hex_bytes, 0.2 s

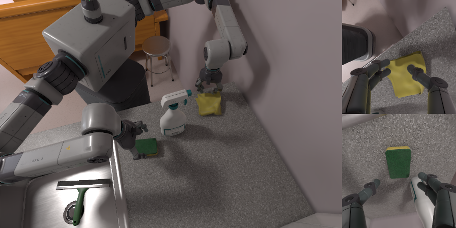R -108 599 199, 32 95 7, -10 -4 99, 81, tips 0 -50 145, 12 49 147, -12 48 147. L 167 642 466, 7 100 4, 93 -5 -37, 35, tips 0 26 145, 12 -27 147, -12 -25 147. Camera 1602, -1 88 47, 100 1 0

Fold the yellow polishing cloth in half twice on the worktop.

8008008008008008005AC8008008008008008008008008007E77C87FC82B81561DC468007E37F38007F07F38008087F3
